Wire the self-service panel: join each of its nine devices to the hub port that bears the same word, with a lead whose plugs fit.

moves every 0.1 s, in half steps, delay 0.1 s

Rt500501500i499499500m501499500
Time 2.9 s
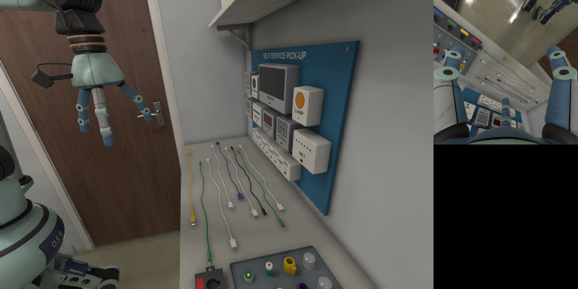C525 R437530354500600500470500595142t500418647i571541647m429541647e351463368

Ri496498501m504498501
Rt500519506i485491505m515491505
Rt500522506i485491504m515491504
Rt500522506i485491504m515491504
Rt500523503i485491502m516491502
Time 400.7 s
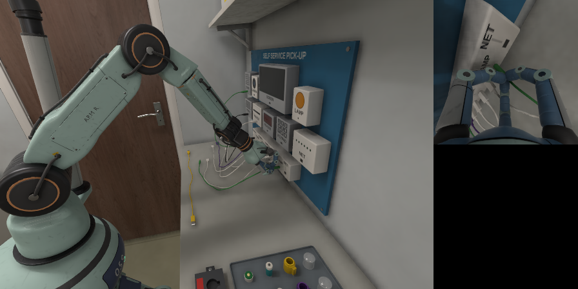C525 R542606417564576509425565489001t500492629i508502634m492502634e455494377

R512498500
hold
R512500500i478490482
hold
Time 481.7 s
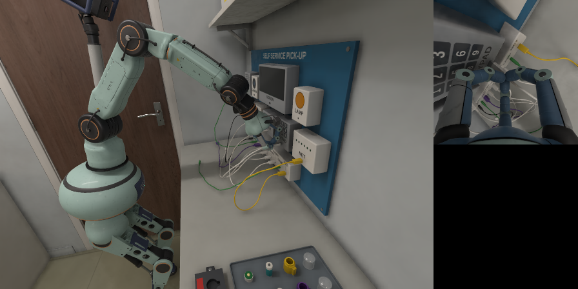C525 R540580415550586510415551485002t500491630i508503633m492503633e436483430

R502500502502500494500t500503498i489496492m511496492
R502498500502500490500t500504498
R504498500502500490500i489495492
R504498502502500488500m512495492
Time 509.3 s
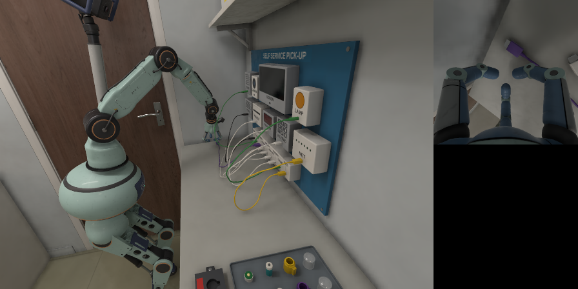C525 R481625541491593535516536408026t500479632i518510633m482511633e442503483

R530510504
hold
R502498500
hold
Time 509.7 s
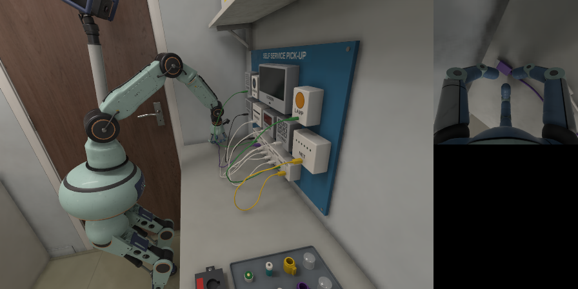C525 R486627542493593536516536408026t500479632i518510633m482511633e443505483

R500502500
R504512498502502498500
R506520494
R504520496
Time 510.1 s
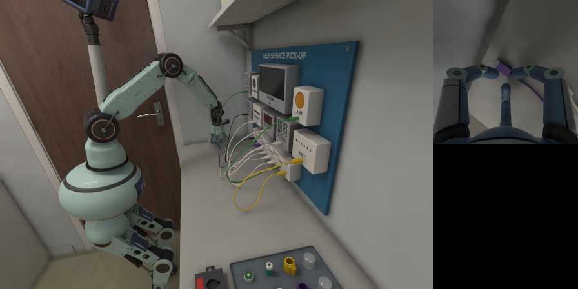C525 R487629542494593537515537408026t500479632i518510633m482511633e444507483

R502516500502500500500
R500512500
R500506498
hold
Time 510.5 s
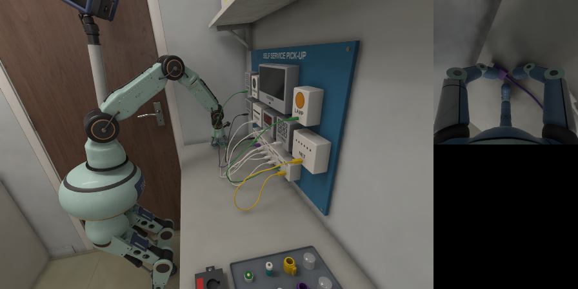C525 R487632542494593537515538409026t500479632i518510633m482511633e445508483

R500502500
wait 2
R500502500t500506500i495498500m504497500
hold
R500504500t500505500i495498500m504498500
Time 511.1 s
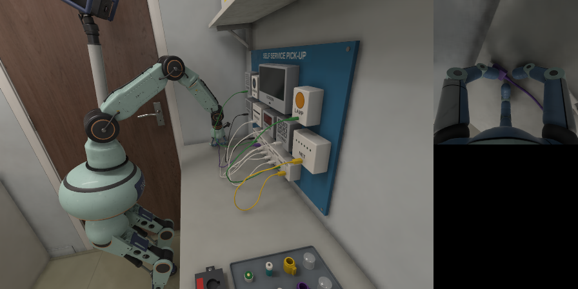C525 R487632542495593538515538409021t500481632i516509633m484509632e445508483

R498508500t500504500i496497500m504498500
R498510498i496497500m504498500
Ri496497500m504498500
Rt500503501i495497500m504498500
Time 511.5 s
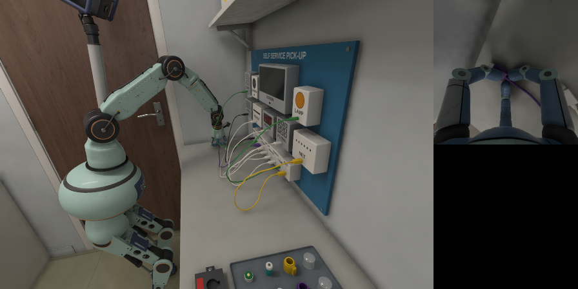C525 R487632542495592538515538409013t500485631i512507633m488507633e445509483

Ri499500499m504497500
Rt500503501i500500499m500499500
Rt500503501m500500499
hold
Rt500498502i499500500
Rt500499501i496498498m504498498
Rt500500501i496498497m504497497
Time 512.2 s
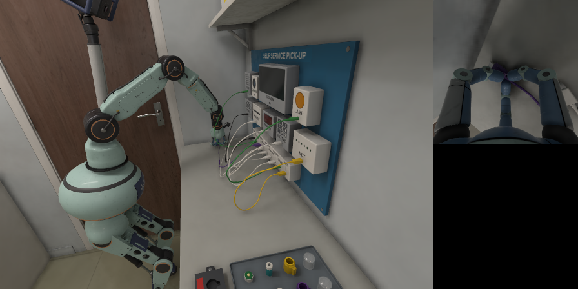C525 R487632542495592538515538409008t500487630i510506633m490506632e445509483

hold
hold
R500506500502500500500
R500504498506500502500
R498500498512500502500
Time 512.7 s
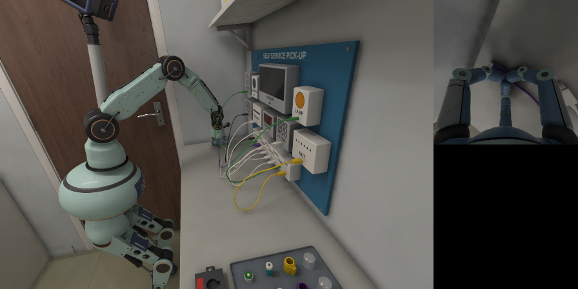C525 R487632542495592539515540409007t500487630i509505632m490505632e446509483

R498498498516500502500
R494494498518498504500
R488488496518498504500
R478484494514500502500i497498498m504498498
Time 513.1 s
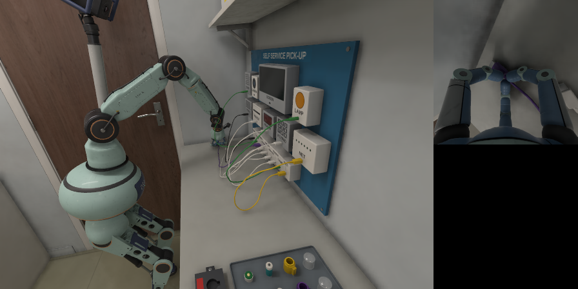C525 R486631541492586550515550415006t500487632i509505632m491504632e447508479

R464480492510502500500t500501499
R450480492506500500500
R444482493m504499498
R464490494t500501500i496499498
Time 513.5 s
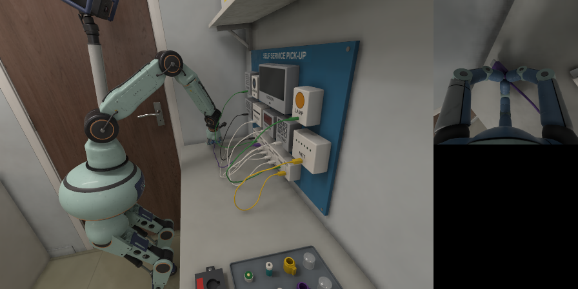C525 R477627540492583555514556418005t500487631i509504632m491504632e443501478

R488498498
hold
hold
hold
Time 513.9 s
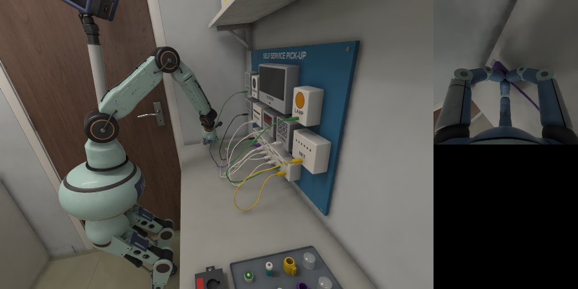C525 R474626539492583555514556418005t500488631i509504632m491504632e442500477

hold
R486490490498502504500t500501499i495498497m505498497
R468476476498504506500t500502500i494498497m506498497
R454458462496506508500t500502499
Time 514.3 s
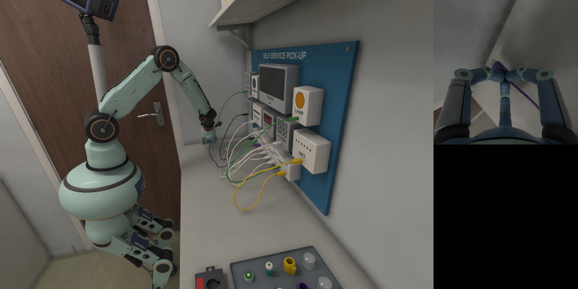C525 R471623537491583555512555418004t500489631i509504632m491503632e440497476

R446444450494510512500
R449440440492514512500i493498496m507498496
R459440432492516510500t500501500
R469442426492520508500
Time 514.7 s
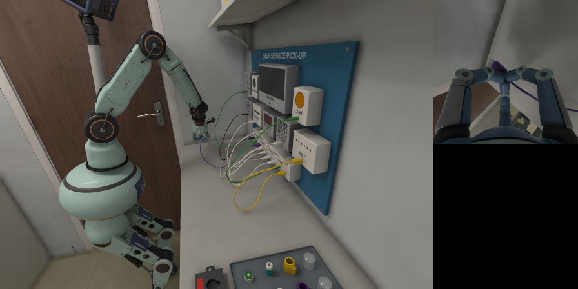C525 R460611524490585552499552415002t500490630i509503632m492502632e430482467

R475442420492524508500
R485442418494528506500t500501500
R497440420494530504500
R511438424496530500500
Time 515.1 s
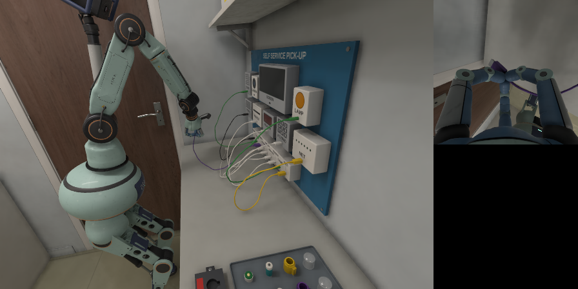C525 R458597506498587550479548415002t500491630i509503632m492502633e416470454

R523436428496532496500
R529434430496532494500
R529434430498532492500
R527436430498532490500
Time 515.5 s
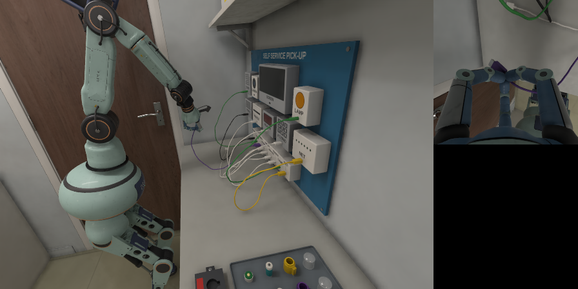C525 R464583491513587547462549421002t500491630i509503632m492502633e400463446

R527436428498534490500
R521444426496534492500
R519450424496536494500
R515458422498538496500t500501500
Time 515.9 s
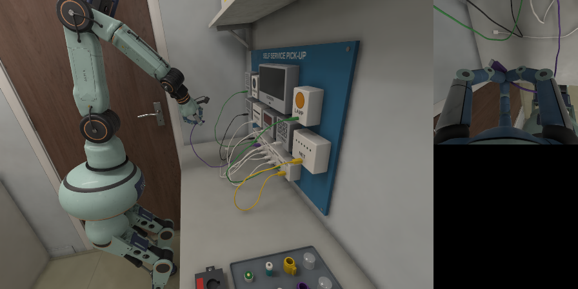C525 R469570474530586540446551433002t500491630i509503632m492502633e384460442

R511468424498536500500
R513480430496536504500
R521488436496536506500
R537478436498536502500i493498496
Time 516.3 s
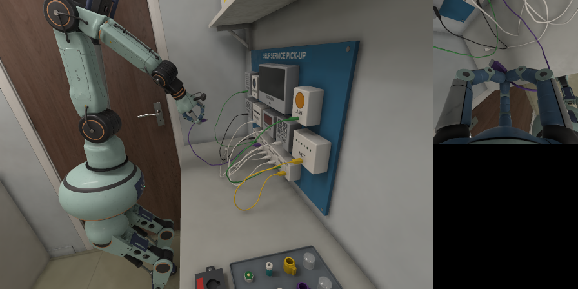C525 R473565459538587530429549450002t500491630i509503632m492503633e379460443

R553464438498534496500
R563452441498532494500
R568448447498528492500
R570444453498526490500
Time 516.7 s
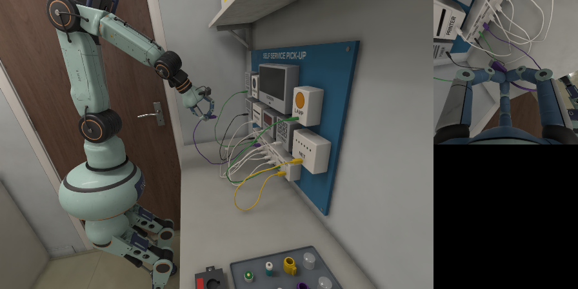C525 R487555446547586520421551468002t500491630i508503633m492503633e381460444

R570442459500524488500
R578446471500520488500
R586458483500514490500
R596478493502510494500
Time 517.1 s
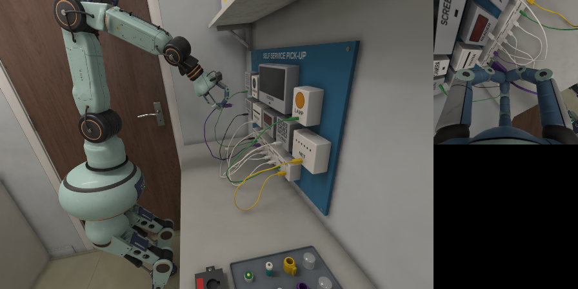C525 R504544439556582512421557480002t500491630i508503633m492503633e389461443

R598498503504508496500
R596514511504506498500
R592522515502504498500
R574524517
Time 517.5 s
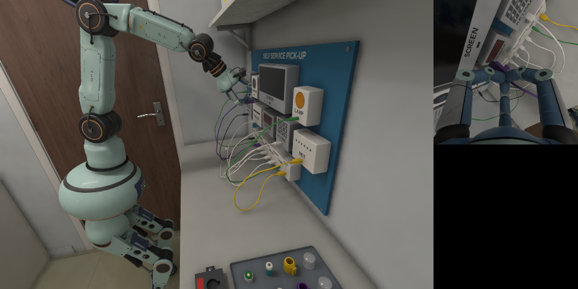C525 R523545441557581512420558485002t500491630i508503633m492503633e403464441

R548522518
R522514510
R506504504
hold
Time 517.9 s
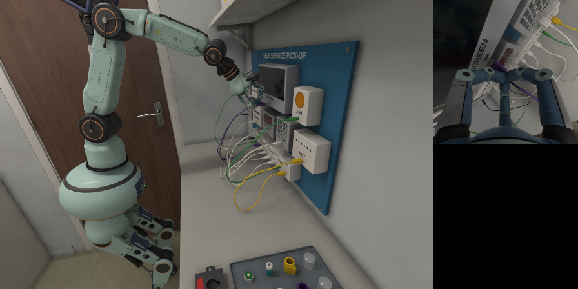C525 R532549444558581511421559485002t500491630i508503633m492503633e414468441

hold
hold
R502500500498502498500
R506500500494506496500
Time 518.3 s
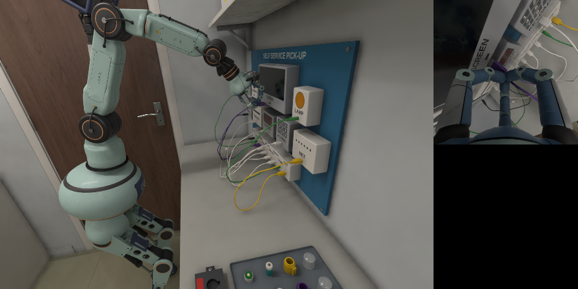C525 R532549444558580511421559485002t500491630i508503633m492503633e414468441

R508502502492506496500
R508502502492506496500
hold
R502498500
